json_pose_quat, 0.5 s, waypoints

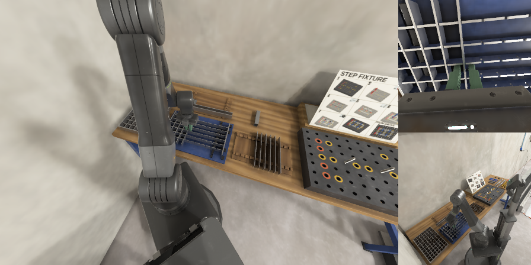R 339 -240 23, 0 0 -100, -76 -65 0, 15. Base. Head -32 54. Camera -107 -39 659, 50 -30 -81, -52 -85 0
{"arm": {"position": [0.339, -0.240, 0.023], "rotation": [0.000, 0.907, -0.421, -0.001], "gripper": 0.015}, "base": [0.000, 0.000, 0.000], "head": [-0.551, 0.948]}

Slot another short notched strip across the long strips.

{"arm": {"position": [0.330, -0.246, 0.058], "rotation": [0.001, 0.906, -0.423, 0.001]}}
